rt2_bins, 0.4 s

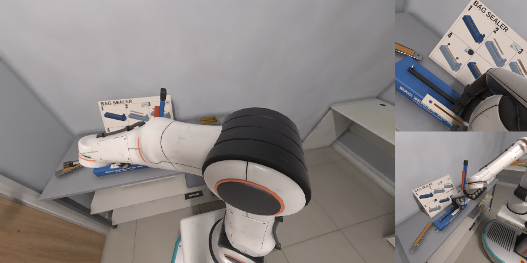R 442 394 915, 0 -1 -100, 100 4 0, 15, tips 22 49 176, 34 85 178, 9 85 178, -14 60 80, -31 59 72. Base. Camera 21 141 1473, 71 -15 -69, -20 -98 0

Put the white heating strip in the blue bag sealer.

0 172 186 129 127 127 123 255 128 128 128 128 128 128 128 128 128 128 128 128 128 128 128 128 128 128
